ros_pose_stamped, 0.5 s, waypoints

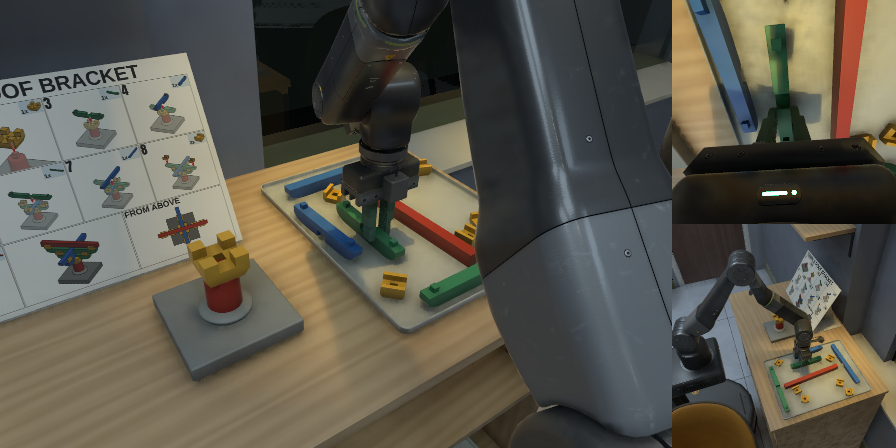R 546 -194 30, 0 1 -100, 0 -100 -1, 19. Base. Camera 49 217 488, 68 -46 -57, -55 -84 2
pose: {position: {x: 0.5464, y: -0.1936, z: 0.0305}, orientation: {x: -1.000, y: 0.000, z: 0.002, w: 0.003}}
gripper: {position: 0.0190}
base: {forward: 0.0000, left: 0.0000, turn_left: 0.000}

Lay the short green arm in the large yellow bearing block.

pose: {position: {x: 0.5463, y: -0.1931, z: 0.0552}, orientation: {x: -1.000, y: 0.000, z: 0.002, w: 0.002}}
gripper: {position: 0.0099}
base: {forward: 0.0000, left: -0.0002, turn_left: 0.000}
